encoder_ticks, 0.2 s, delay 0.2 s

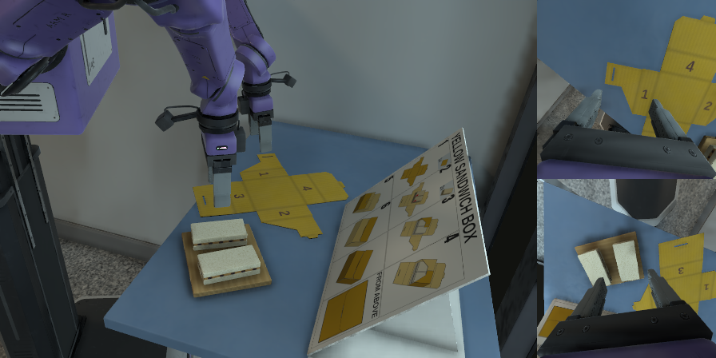R joints 130 35 37 134 -66 -58 89, 345 -147 136, 1 0 -100, -14 99 0, 72. L joints 103 43 54 115 60 72 65, 448 165 79, 10 2 -99, 20 -98 0, 83. Torso joints 748. Base. Camera 349 -844 592, 10 84 -53, 99 -9 5
3533,2446,2472,3578,1292,1384,3061,72,3215,2535,2665,3355,2733,2865,2787,83,748,0,0,2048

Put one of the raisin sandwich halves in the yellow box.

3409,2394,2437,3529,1122,1464,3127,72,3238,2610,2647,3274,2850,2886,2565,83,748,0,0,2048
